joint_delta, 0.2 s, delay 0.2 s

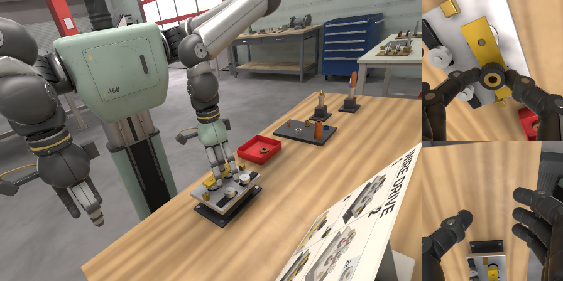R joints 129 46 -124 122 -72 20 -28, 453 -241 204, 0 0 -100, -99 -16 0, 44, tips 0 -32 145, 23 30 147, 0 30 146, -23 30 147. L joints 108 25 -111 121 -70 8 166, 424 86 123, 0 0 -100, -95 31 0, 22, tips 0 21 144, 23 -79 144, 0 -19 146, -23 -81 144. Torso joints 766. Base. Camera 897 -206 497, -76 46 -46, 58 79 -17

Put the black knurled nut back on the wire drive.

R500500500500500500500501t500500500i500501500m500500500r500500500 L494500497499502493499485t500471485i500500500m500544472r500500500 B500500500
